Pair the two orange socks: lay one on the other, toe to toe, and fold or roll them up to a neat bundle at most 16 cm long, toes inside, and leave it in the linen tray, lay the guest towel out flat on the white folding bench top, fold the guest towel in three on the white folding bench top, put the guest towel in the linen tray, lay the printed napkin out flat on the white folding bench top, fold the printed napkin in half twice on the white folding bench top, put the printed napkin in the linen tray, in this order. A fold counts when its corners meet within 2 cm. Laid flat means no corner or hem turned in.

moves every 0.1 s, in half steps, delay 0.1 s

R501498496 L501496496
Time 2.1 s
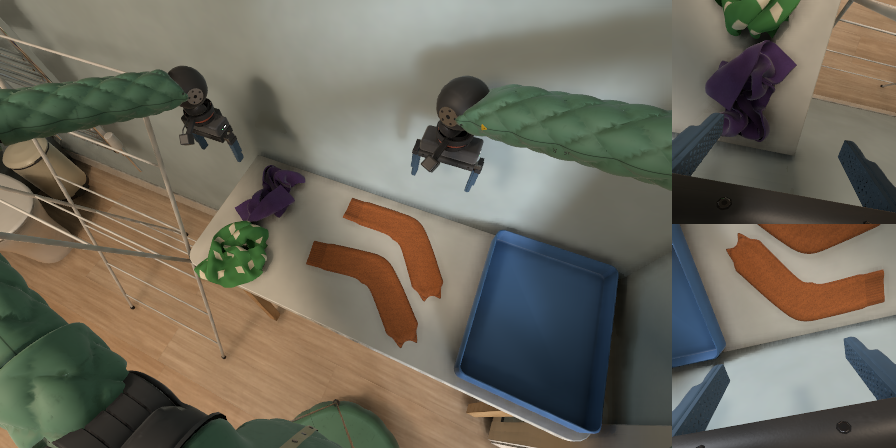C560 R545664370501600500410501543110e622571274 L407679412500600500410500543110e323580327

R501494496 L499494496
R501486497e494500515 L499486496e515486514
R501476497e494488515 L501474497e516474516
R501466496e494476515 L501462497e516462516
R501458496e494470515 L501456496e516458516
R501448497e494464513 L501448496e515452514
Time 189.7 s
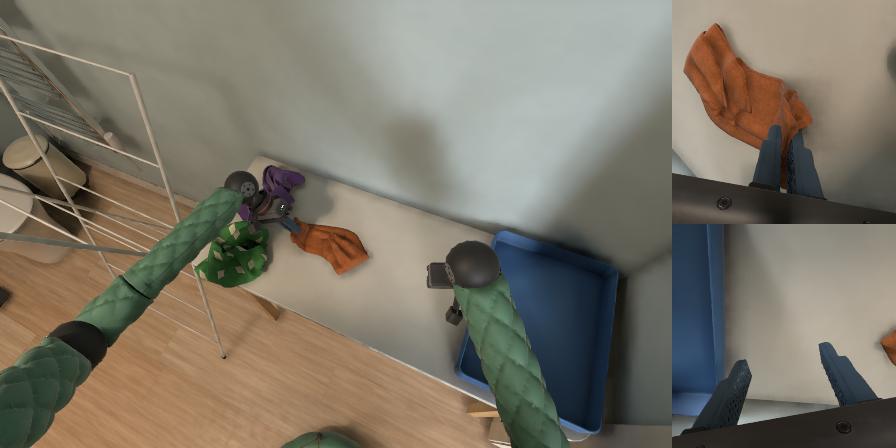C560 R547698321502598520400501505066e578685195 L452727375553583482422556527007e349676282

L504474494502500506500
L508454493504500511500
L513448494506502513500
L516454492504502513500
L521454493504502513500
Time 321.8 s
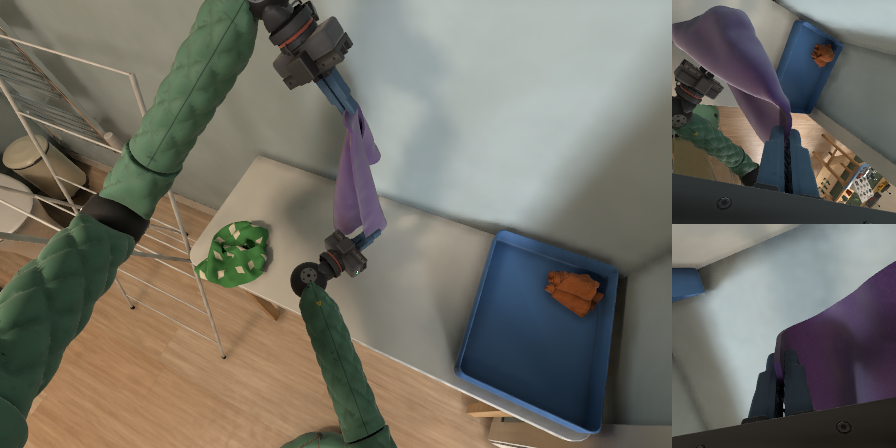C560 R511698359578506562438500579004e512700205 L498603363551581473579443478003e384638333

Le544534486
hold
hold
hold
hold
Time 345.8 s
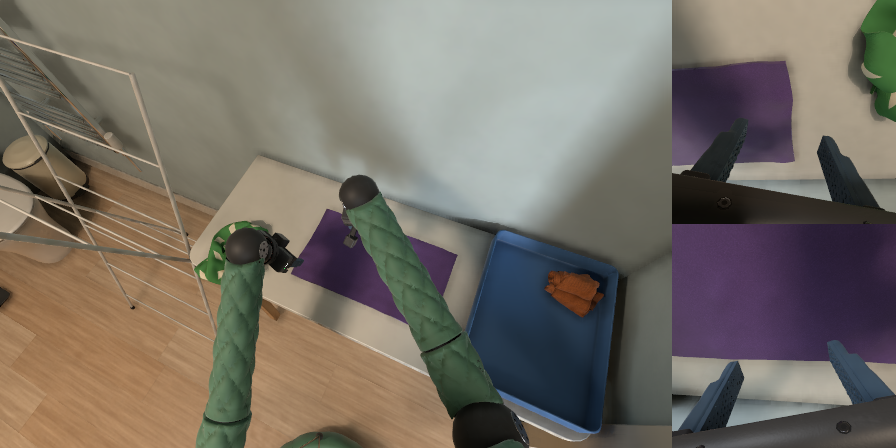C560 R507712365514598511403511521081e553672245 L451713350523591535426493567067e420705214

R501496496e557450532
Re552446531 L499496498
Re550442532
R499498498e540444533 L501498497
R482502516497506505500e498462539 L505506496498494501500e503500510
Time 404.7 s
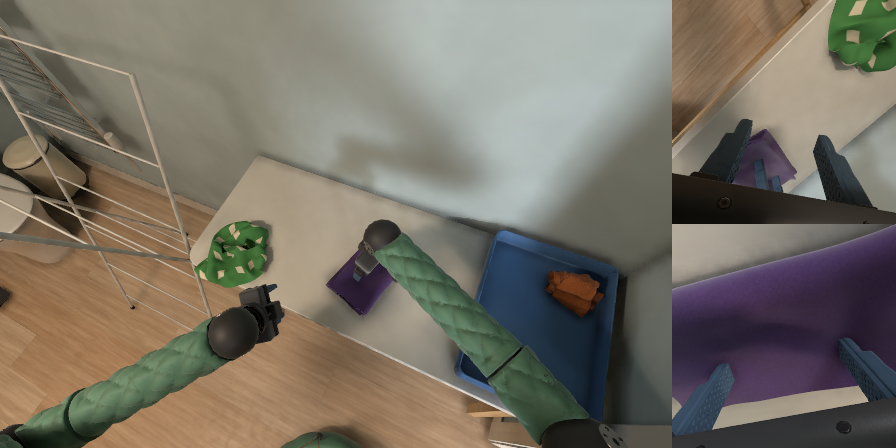C560 R505734349488598514429501429101e580664236 L447703314512584553480449584060e329683233

R507498489500524500500 L501504491509506501500
R504498488500524500500 L501504491508506499500
R504500486500526500500 L501506489508504499500
R506500485500526500500 L501506489509504501500
R508498485500526500500 L501504489507506502500
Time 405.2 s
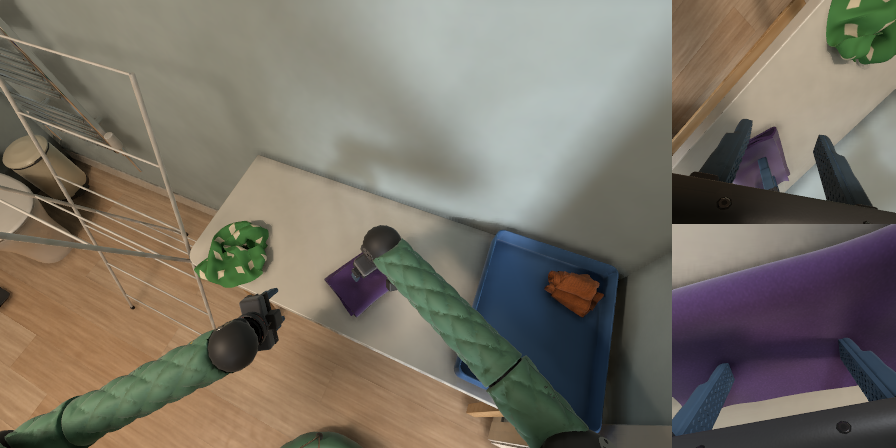C560 R506734346491598516415501447101e580667232 L447705312514580559483443581060e326681231

R508498485500526500500 L503504491507506502500
R508500485500526500500 L505504490509504501500
R507498483500524500500 L505506490508504499500
R506498481500524500500 L503506491508506499500
R506498481500526500500 L502506493509506501500
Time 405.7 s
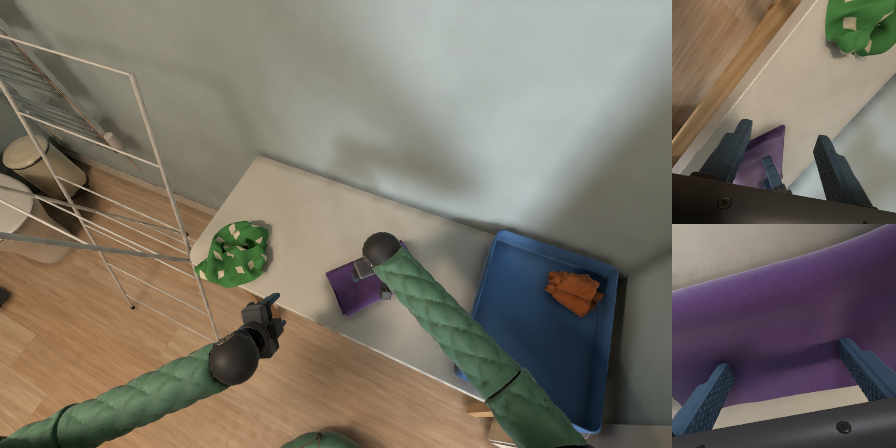C560 R508733343495598517406501467101e579671227 L448707310516575564487438577060e323680228

R506498481500526500500 L500504494509504501500
R506498481500526500500 L502504493509504501500
R506500479500524500500 L501506491507504502500
R506498479500526500500e496508489 L503506489509506501500
R506498479500526500500 L503506489509506501500
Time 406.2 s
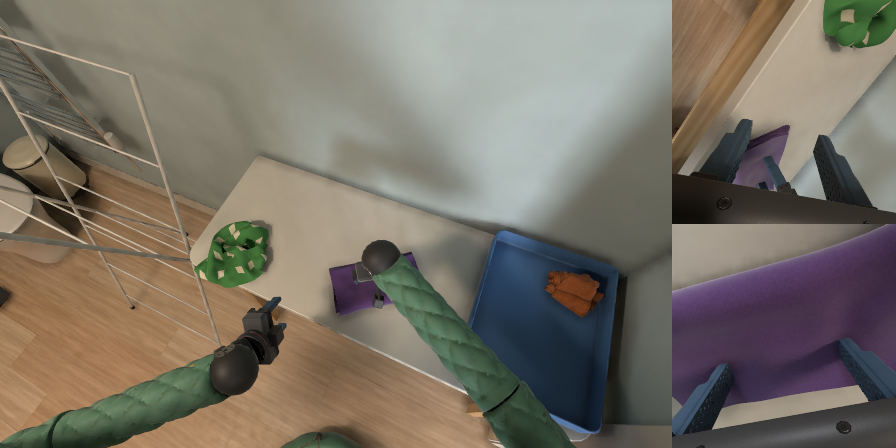C560 R509734338499598518401501489101e579674222 L448709309518571568492432573060e321678226

R505498477500526500500 L503506491509506501500
R504500473500526500500 L502506493511506501500
R506500473499526498500 L502504493510506499500
R506500473499526498500 L503504491508506499500
R504500473500524500500 L503506489509506501500
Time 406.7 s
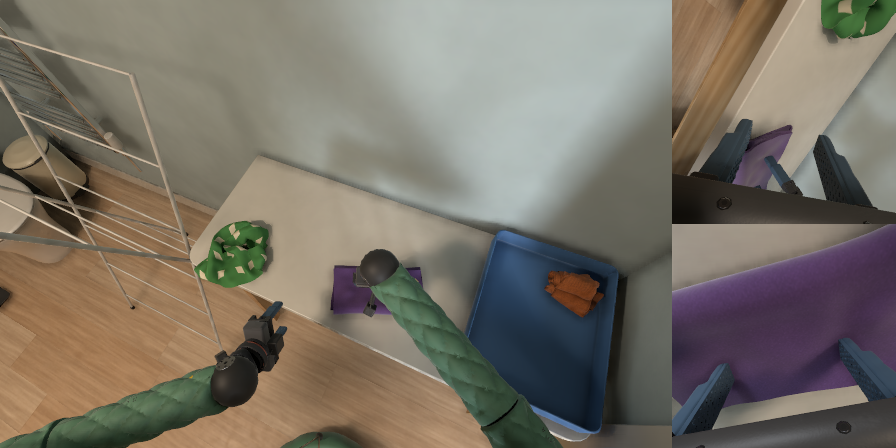C560 R510734332504598518401501513101e577678216 L449711307522565573496426567060e319676224

R505500471500526500500 L503508489511506501500
R505500469500526500500 L503510489511506501500
R501500466500524500500 L503510489511506501500
R501500464500518500500 L502510487511506503500
R498500461500512500500 L503510484513508502500
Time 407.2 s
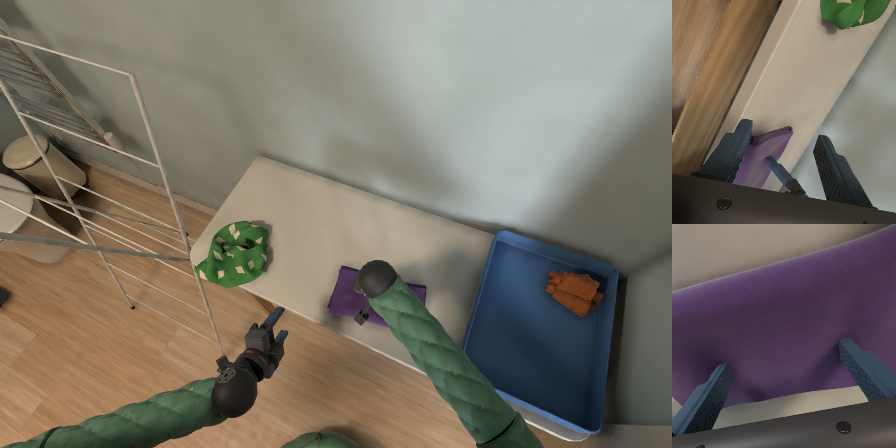C560 R510734325507598517406501535101e576682209 L449714305526558577500420560060e317675221

R495498459499508498500 L503512484515510501500
R492498456500506500500 L504514486518510503500
R491498454500508500500e505506475 L503516484518510503500
R492500456500508500500 L503518482515510501500
R493500458 L503514484515510501500
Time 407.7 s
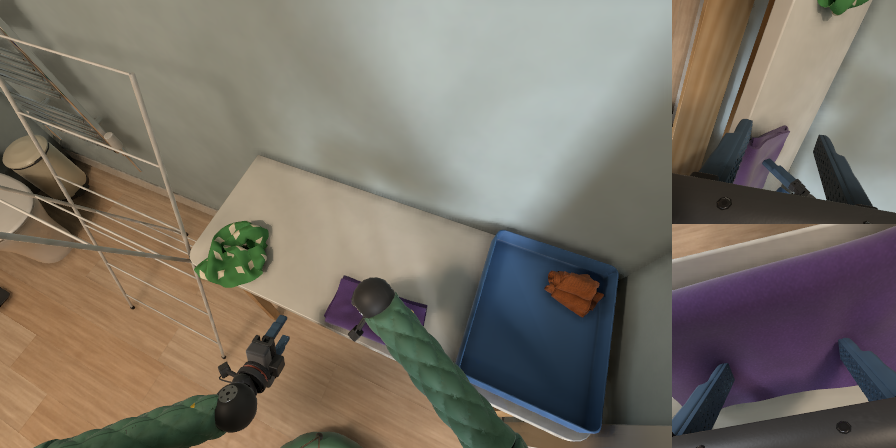C560 R509733315509598516409501542101e576684201 L450719301531547583507412547060e315674216

R491498459 L503512484517510501500
R489498459 L503512484517510501500
R489498459 L503512484515510501500
R489500459 L503514484516510503500
R488500464 L503512484515510501500
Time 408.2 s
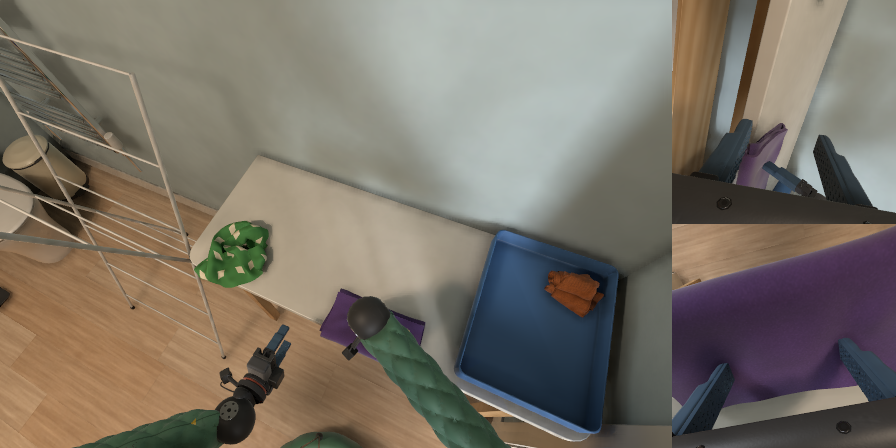C560 R506733305509598516410501543101e577686194 L450723298539535585511406534060e314673212

R490500476 L503506489
R496500489 L500500494
hold
hold
hold
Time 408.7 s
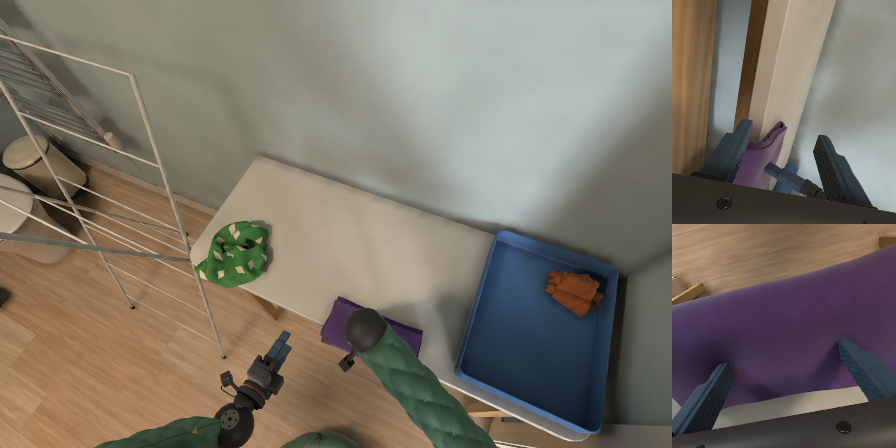C560 R504734301509598516410501543101e577687192 L450724296541531586513405528060e314672211

hold
L531516486506500498504
L563532473510500497500
L576538469510500497500
L570534477510500497500
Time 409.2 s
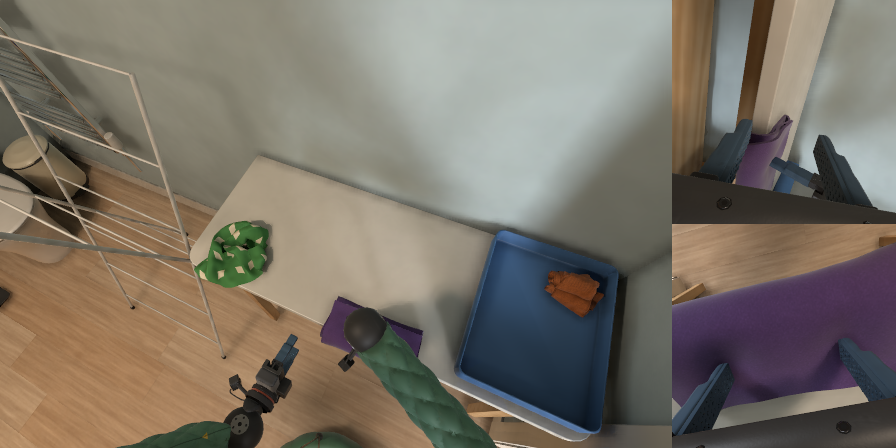C560 R504734301509598516410501543101e577687192 L459729293542527587511404524064e324680205

L561530482509500495500
L549524488507500496500
L543520496
L540516501502502499503
L537510509e535520516
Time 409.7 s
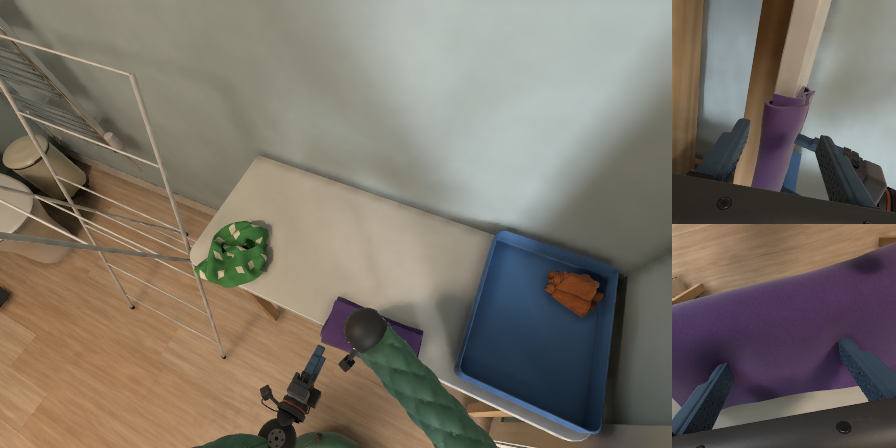C560 R504734301509598516410501543101e577687192 L473736290542520588508402518064e338689203

L528506516500500500500
L522506522500500500497
L518504528
L517500532
L516498529
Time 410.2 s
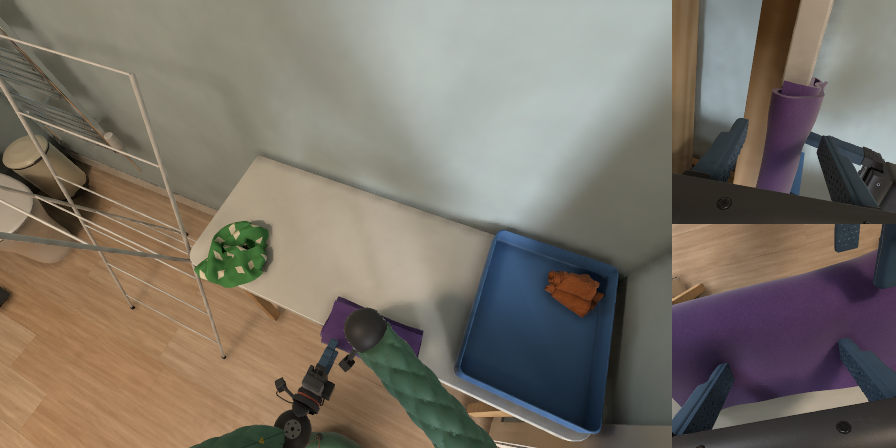C560 R504734301509598516410501543101e577687192 L480739296543520588508402518062e344692208

L512500523
L508500516498500501492
hold
L500492500500500500492
L499490498
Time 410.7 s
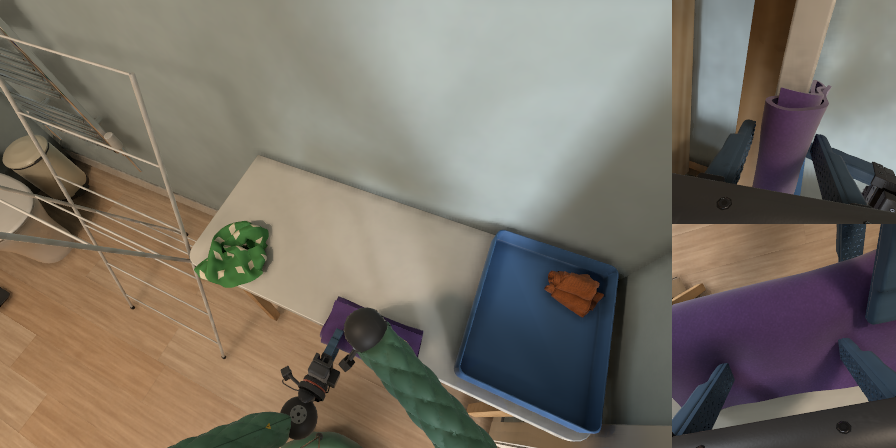C560 R504734301509598516410501543101e577687192 L482739301543520588508402519046e346694210

L499490498500500500490
L499490496500500500490
L498490494500500500493
L498490494
L500490494500500500492
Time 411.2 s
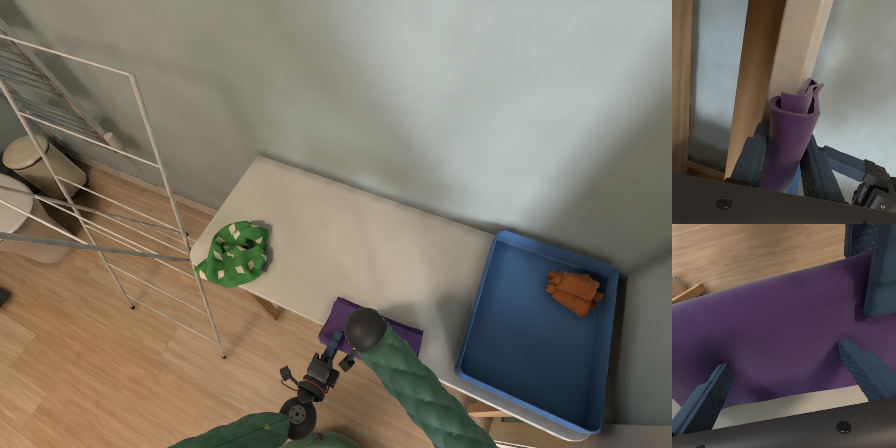C560 R504734301509598516410501543101e577687192 L482737301543520588508402519029e345693209

L498490492
L498492492502500499490
L498492494502500499490
L498494494500500500497
hold
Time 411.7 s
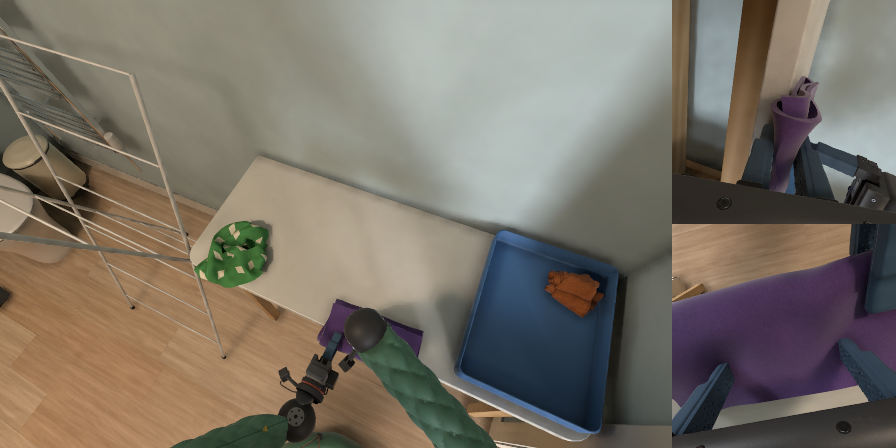C560 R504734300508598516410501543101e577687192 L482735300543520588508402518018e345693208

L499496496500500500495
L499496496500500500490
hold
hold
hold
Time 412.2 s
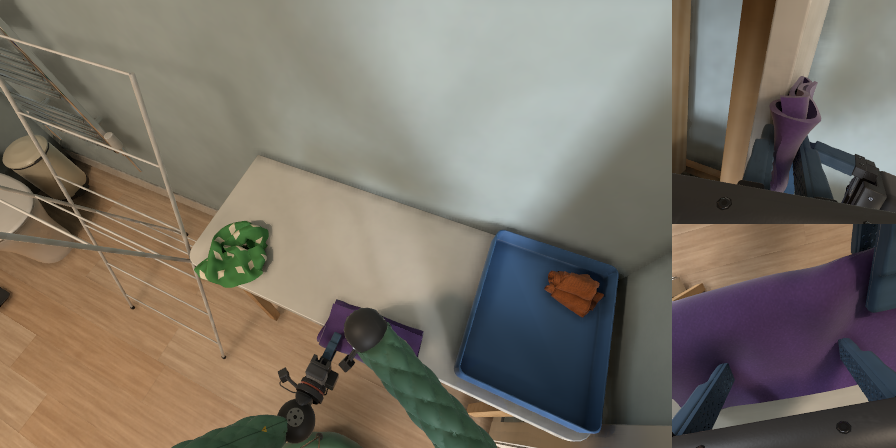C560 R504734300508598516410501543101e577687192 L482735300543520588508402518017e345693208

L501498497500500500491
hold
L499498498
hold
hold
hold
L501498497
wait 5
L497498499
hold
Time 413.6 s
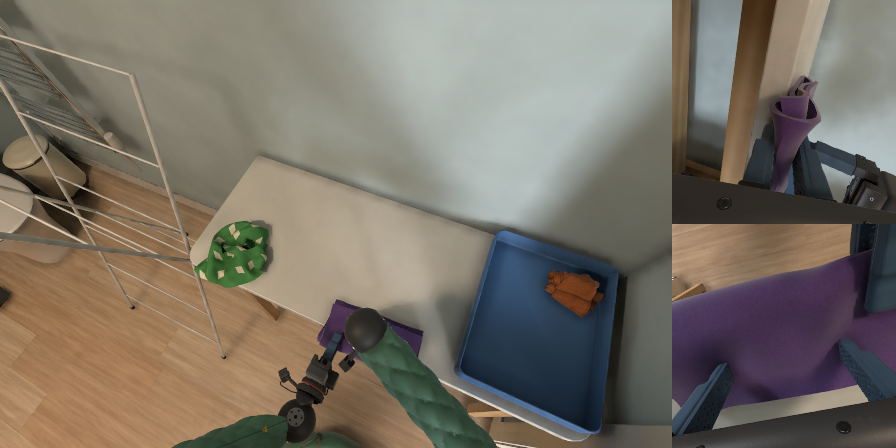C560 R504734301509598516410501543101e577687192 L482735300543520588508402518017e345693208

hold
hold
R501482502
R501466502
R501460502e508492516
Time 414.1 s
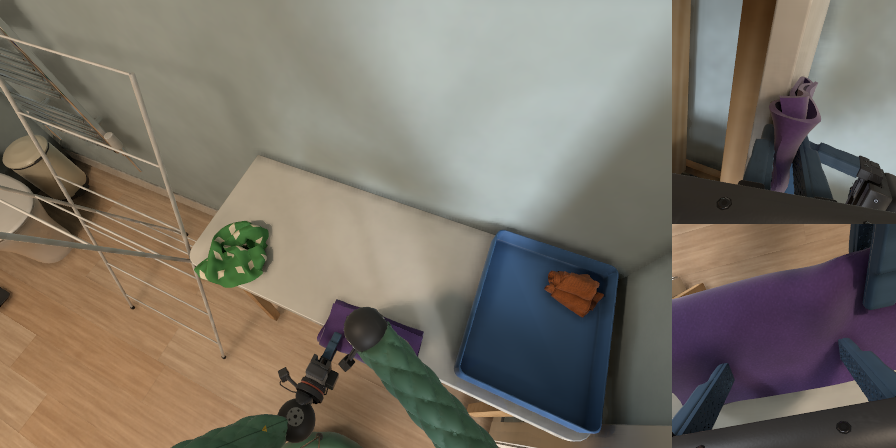C560 R504731301509598516410501543101e577686193 L482735300543520588508402518017e345693208

R500464500501498497496
R504470494503492489500
R511474488506488479491
R514476479506484475500
R513478470506484473497
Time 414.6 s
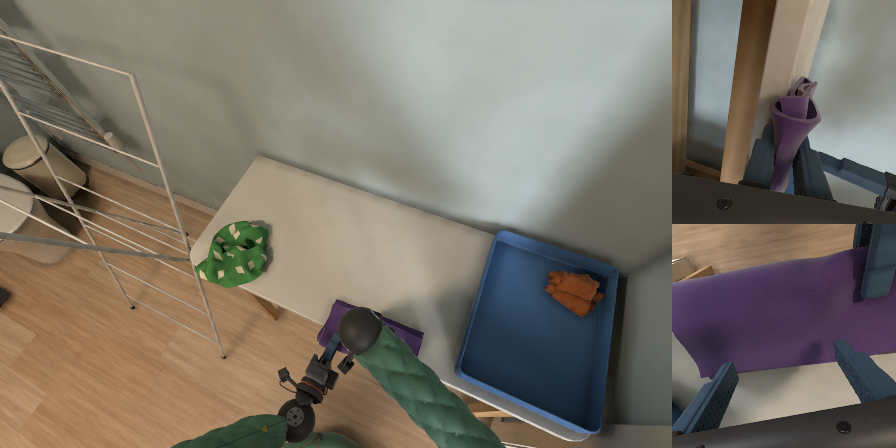C560 R506723299519596521407511536092e581683196 L482735300543520588508402518017e345693208

R515478463508484472500
R517480461508484472496
R516482459506482473500
R516482459506482473496
R513486464508484472500e527480504
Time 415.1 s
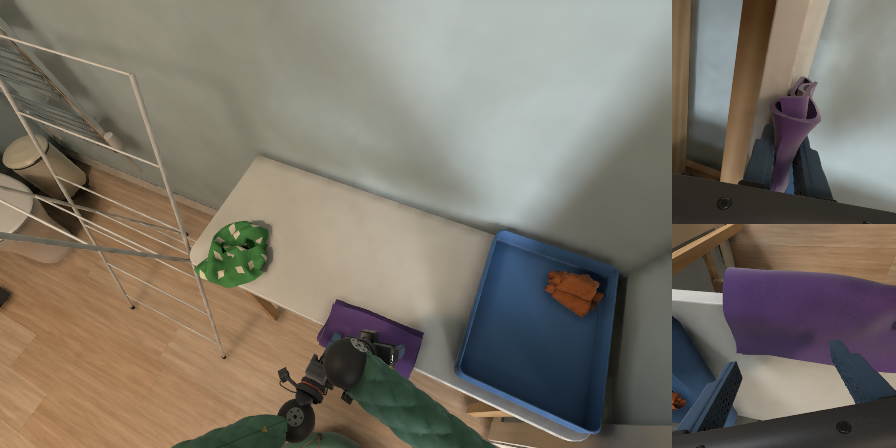C560 R511719289539587531408533522081e589679195 L482735300543520588508402518017e345693208

R512490467508484472497
R507494470506484475500
R504496473506484475500
R505500475506484475500
R504502473506484473495
